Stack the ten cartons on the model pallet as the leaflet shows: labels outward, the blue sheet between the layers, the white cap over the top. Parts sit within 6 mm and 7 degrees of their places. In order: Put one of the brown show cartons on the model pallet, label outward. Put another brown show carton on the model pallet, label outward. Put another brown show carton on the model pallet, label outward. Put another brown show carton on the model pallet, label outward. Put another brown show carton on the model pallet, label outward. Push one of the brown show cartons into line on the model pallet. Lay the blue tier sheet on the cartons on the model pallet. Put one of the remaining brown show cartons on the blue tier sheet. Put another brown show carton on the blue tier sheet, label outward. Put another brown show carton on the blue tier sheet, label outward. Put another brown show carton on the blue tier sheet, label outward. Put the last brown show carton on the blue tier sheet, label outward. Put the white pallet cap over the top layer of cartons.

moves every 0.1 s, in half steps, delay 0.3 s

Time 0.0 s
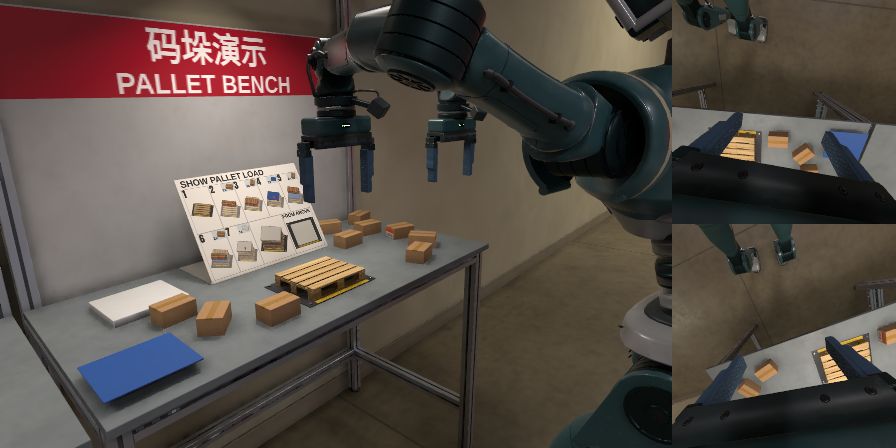C514 R562539498500600500420500440110e627504531 L500534434500600500420500440110e522482362

hold
R500506500 L500506500
R500520500e500518500 L500520500e500518500
R500536500e500536500 L500536500e500536500
R500548500e500548500 L500548500e500548500
R500546500e500546500 L500546500e500546500
R500540500e500542500 L500540500e500544500
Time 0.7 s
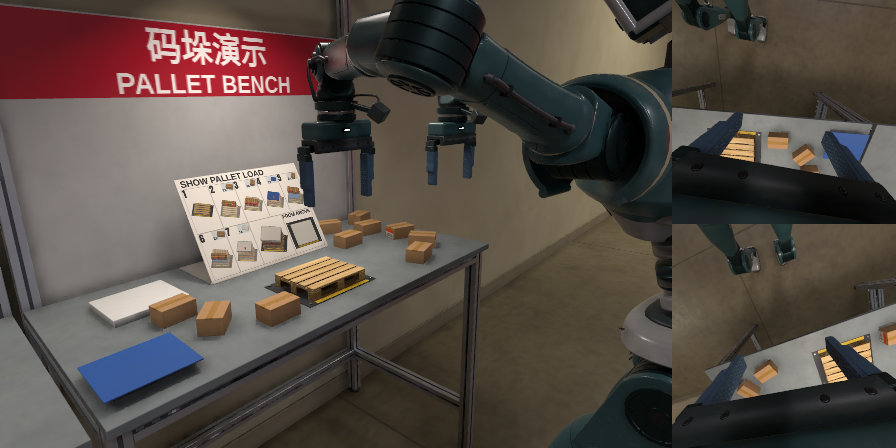C514 R562543498500600500420500440110e627508531 L500538434500600500420500439110e522486362

R500526500e498530499 L500526500e502530501
hold
hold
hold
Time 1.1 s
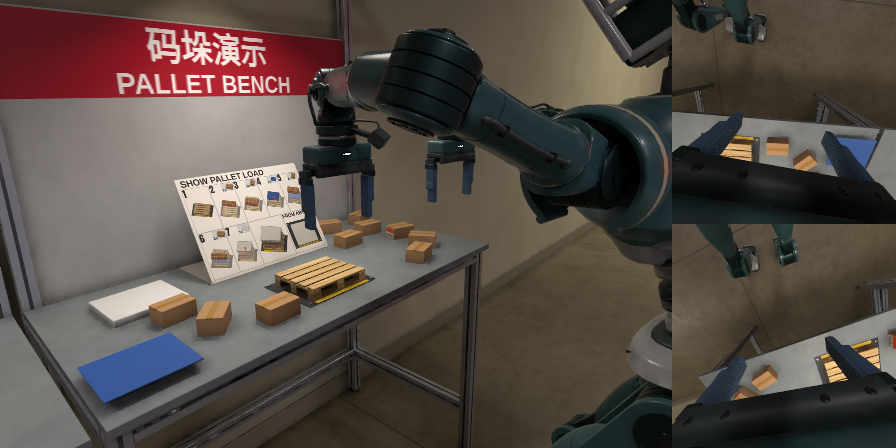C514 R562551498500600500420500440110e627516531 L500547434500600500420500440110e522494362

hold
hold
hold
L503508495498508499500
L510520488499520497500
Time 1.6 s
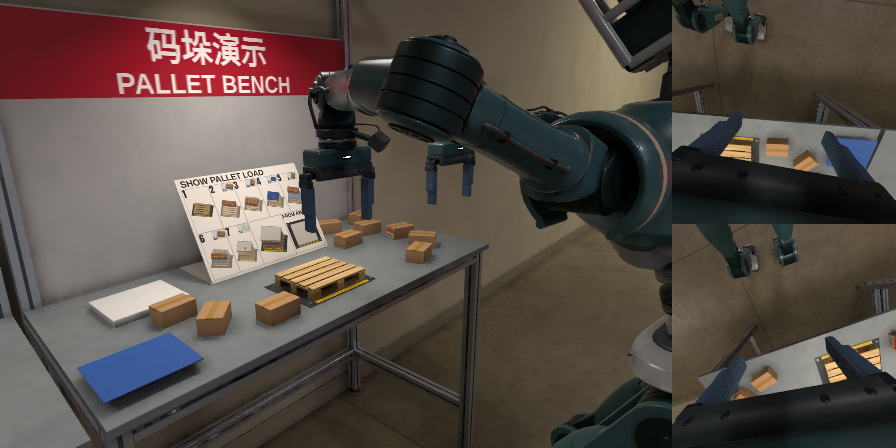C514 R562551498500600500420500440110e627516531 L500547434500600500420500439110e522494362

L520536480498534496500e490554479
L527548477498548496500e488572478
L534554481498560496500e487588480
L543556490499568497500e487600487
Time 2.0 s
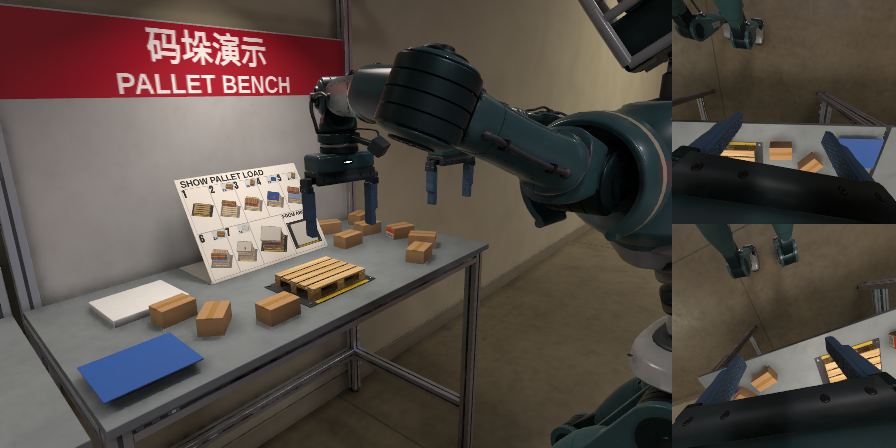C514 R562551498500600500420500440110e627516531 L502550431501600499413501450110e522500360

L546554499501570498500e485598497
L545548508503570499500e490594512
L542536516503564502500e491582513
L535528516503552502500e493570517
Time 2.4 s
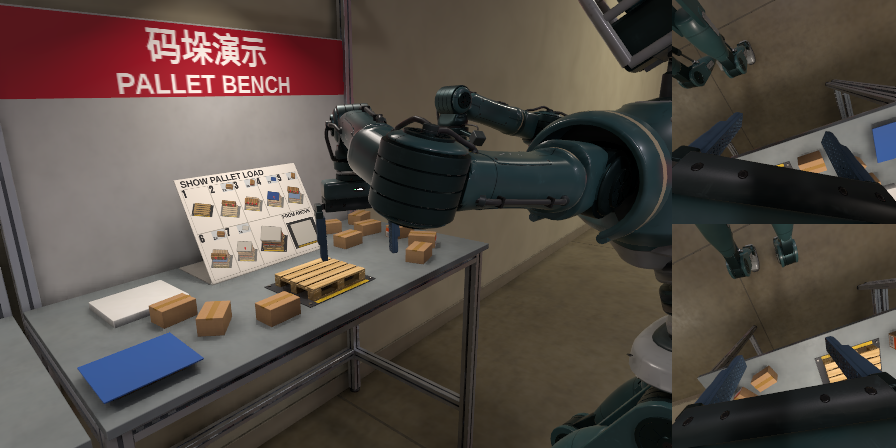C514 R562551498500600500420500440110e627516531 L509560429503600498401502489110e520515357

L525516514502536504500e495548518
L514510507502520501500e498528511
hold
L500500500500500500500
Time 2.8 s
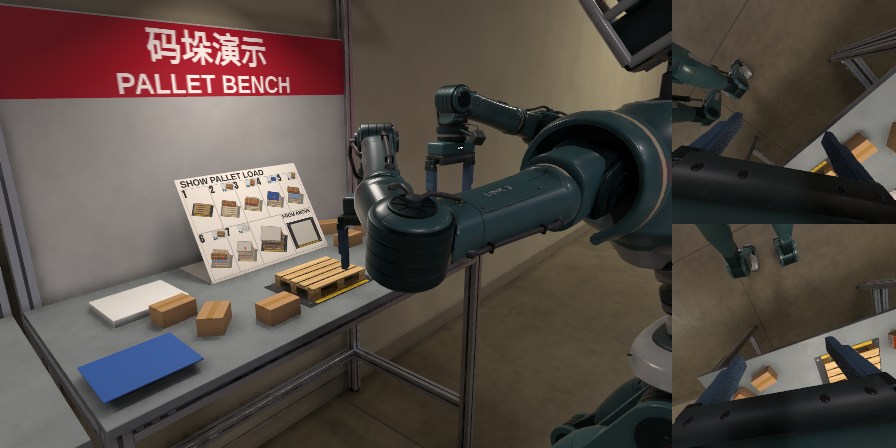C514 R562551498500600500420500440110e627516531 L517567432501600500405501530110e518532359

hold
L500500500
B501501501
B507504506
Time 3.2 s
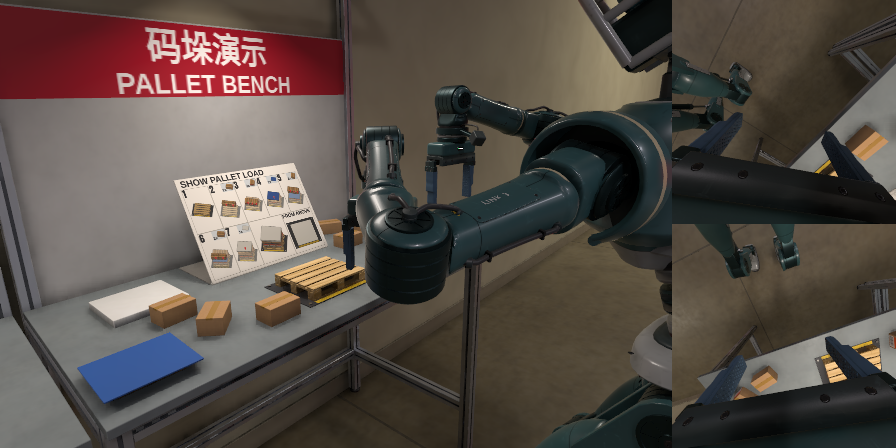C514 R562551498500600500420500440110e627516531 L518568433500600500407500536110e517535361

B517509515
B529515524
B538521532
B546526539
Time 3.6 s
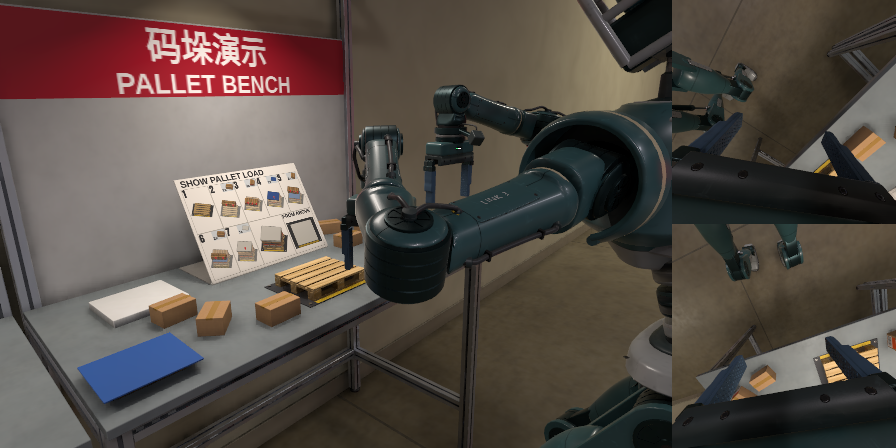C514 R558551498500600500421500438110e622516532 L515568431500600500406499534110e515535360

B552530544
B556533548
B558534550
B559535551
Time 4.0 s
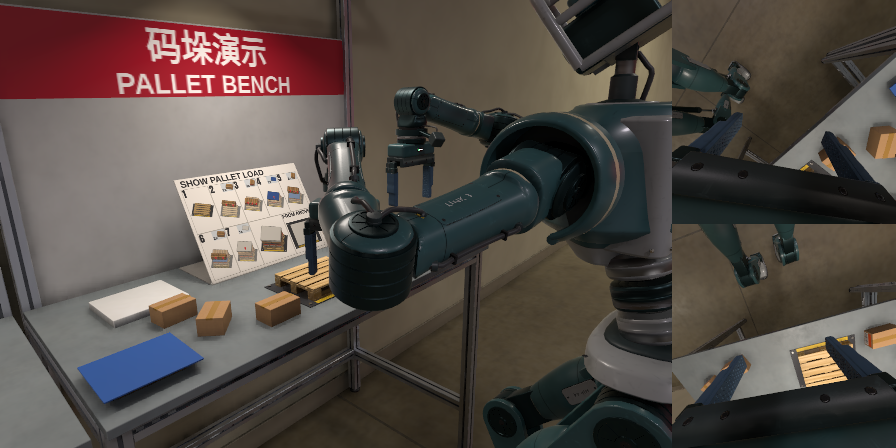C514 R531551497500600500428500430110e591516538 L496568427500600500403500524110e504535355

B558534550
B555532548
B550529544
B544525538
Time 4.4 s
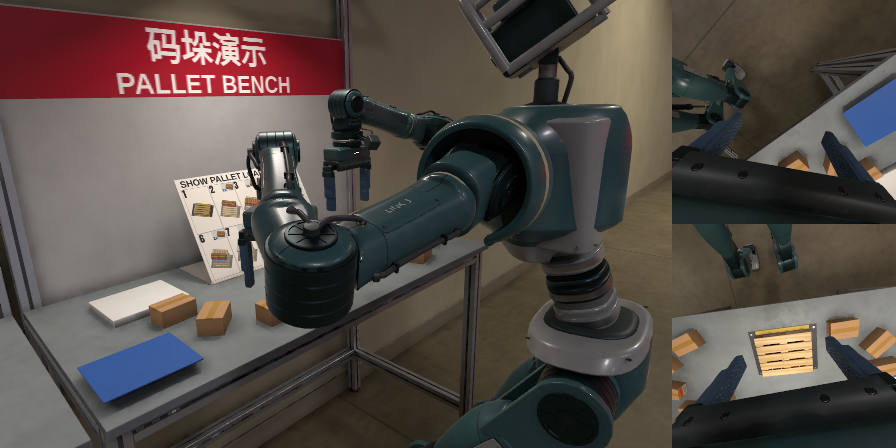C514 R500551492500600500438500422110e560516540 L473568418500600500401500511110e493535349

B536520531
B527515523
B517509515
hold
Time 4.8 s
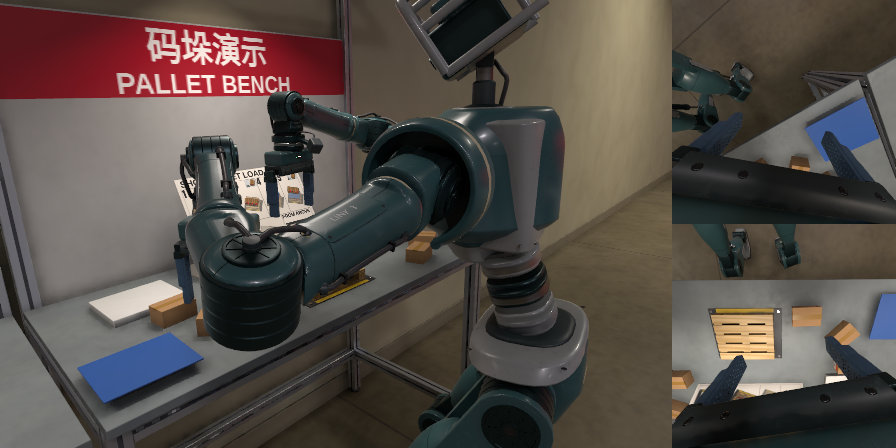C514 R471551484500600500448500415110e523516538 L454568406500600500400500499110e481535340

hold
hold
hold
hold
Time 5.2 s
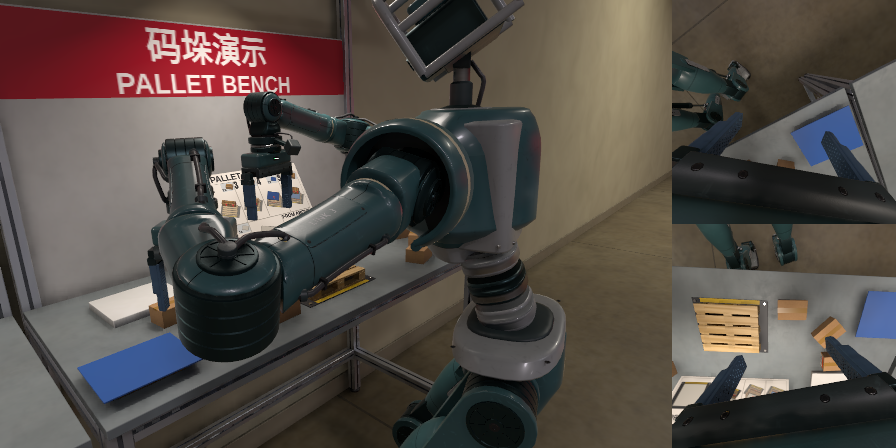C514 R463551481500600500451500413110e509516536 L448568403500600500400500495110e477535337

R508500510e508488513
R518500524e522476531
R534504546e538466551
R552508567e555480572
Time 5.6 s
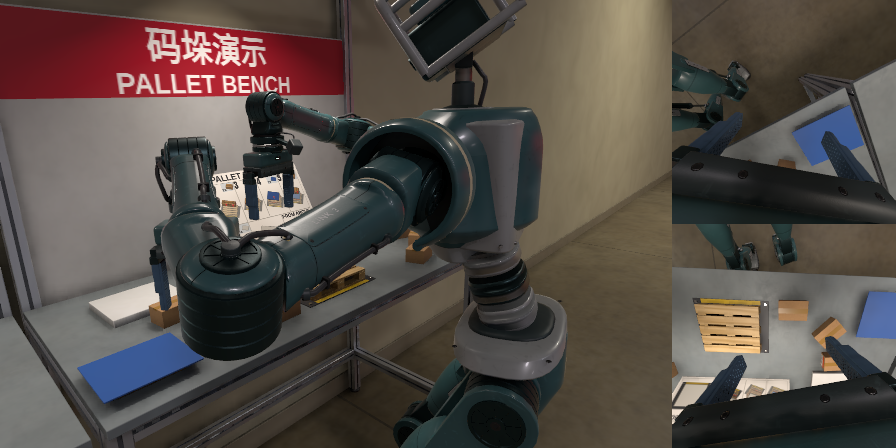C514 R463551481500600500451500413110e509516537 L449568403500600500400500495110e477535337

R575518590e576504593
R592528604e591524598
R601538609501498498500e608532597
R605546610e628536593
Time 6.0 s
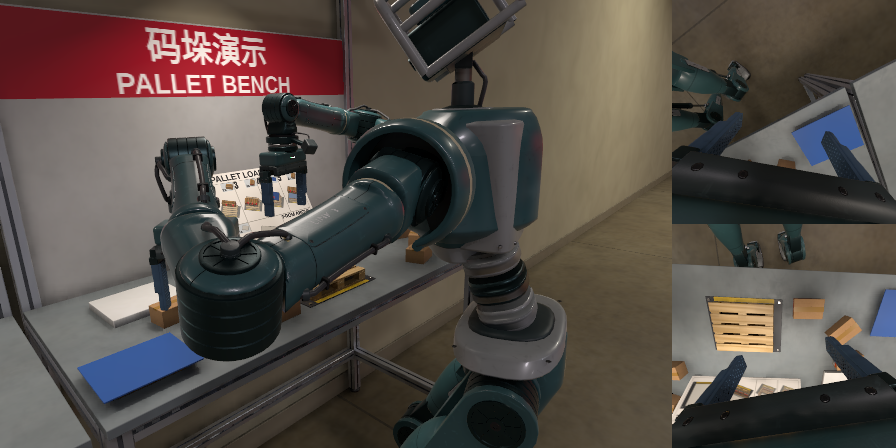C514 R474553494499600500451500413110e521512552 L448568403500600500400500495110e477535337

R611558608e642538579
R615566606
R619572600
R622572594
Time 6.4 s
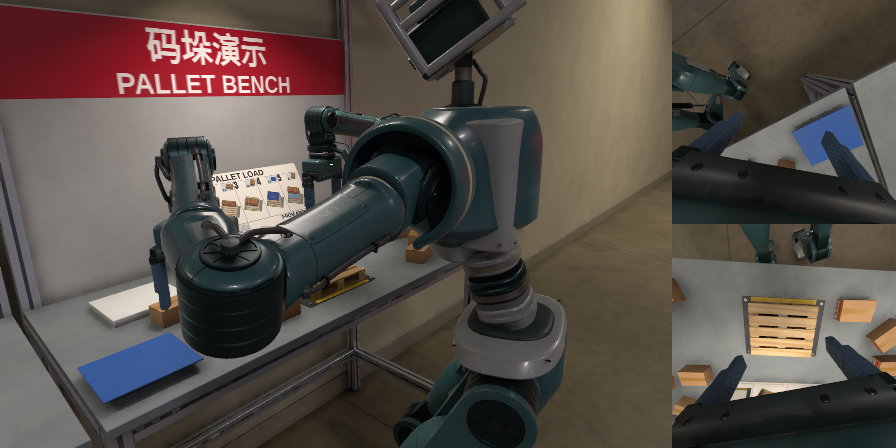C514 R495562517499600500452500412110e547519571 L448568403500600500400500495110e477535337

R627576591499498497500
R628572589
R629564584
R627552576
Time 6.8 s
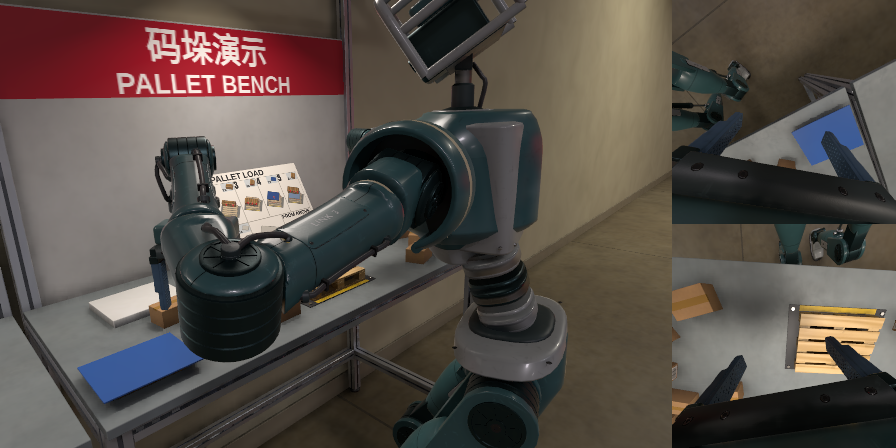C514 R517576534499600500452500412110e574525577 L449568403500600500400500495110e477536337

R613542565
R591532550
R563522534
R540514519
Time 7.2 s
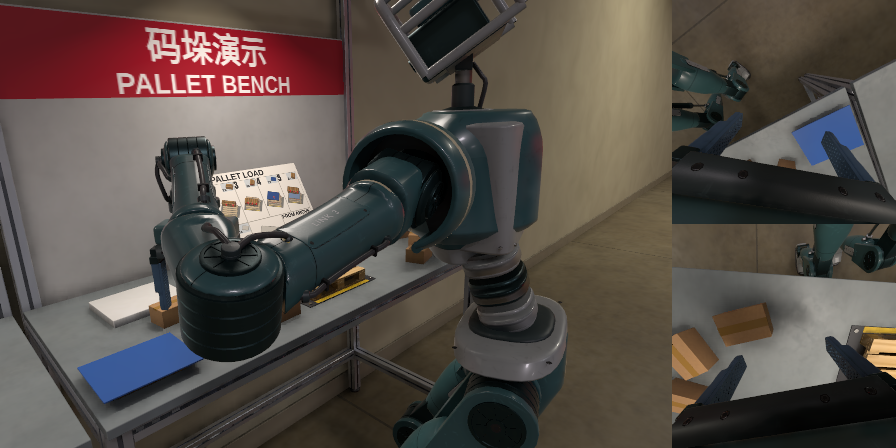C514 R543588551500600500453500412110e612525569 L449568403500600500400500495110e477536337

R521506509
hold
hold
R497500501500498500500
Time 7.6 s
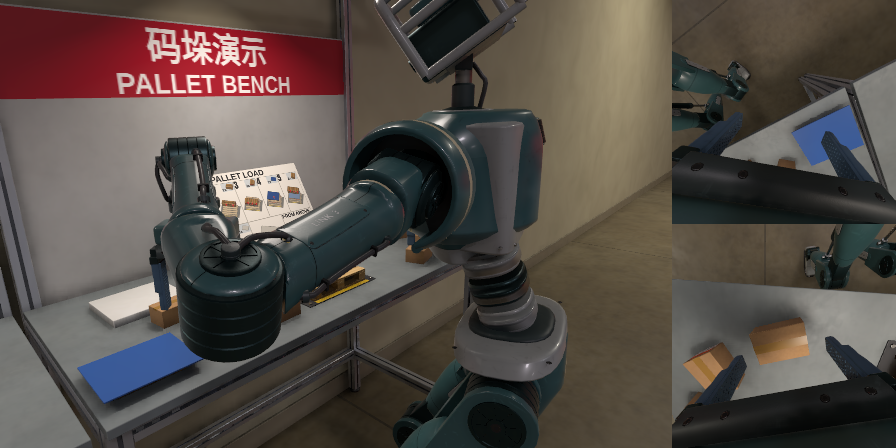C514 R555593557500600500453500412110e628520558 L449568403500600500400500495110e477536337

hold
R500500500
R500504500500500500489
R499520504
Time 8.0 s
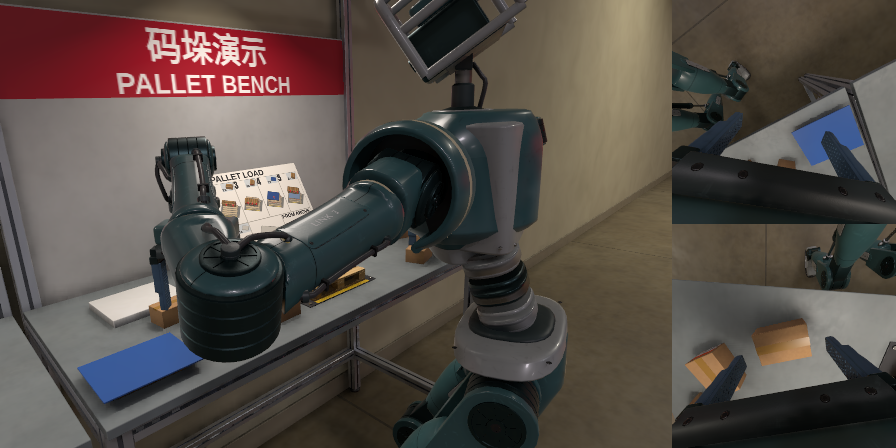C514 R555593557500600500453500412110e628520558 L449568403500600500400500495110e477536337

R498536506500502500486
R498544506
R498540503502500501495
R500530500
